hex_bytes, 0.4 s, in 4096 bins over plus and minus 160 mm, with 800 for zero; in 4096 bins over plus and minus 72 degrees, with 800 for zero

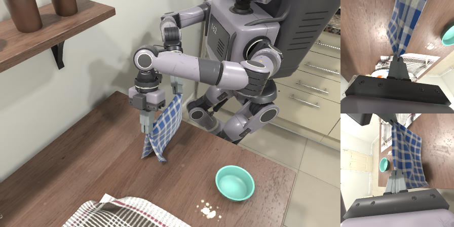R 36 538 661, 12 58 -81, -72 61 33, 3. L -59 539 484, -1 94 -34, 87 -16 -47, 3. Camera 1486, 1 70 71, 100 -2 0

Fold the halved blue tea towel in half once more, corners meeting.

7E3ACF7D573A7AD765F568865749327C67BB808F66
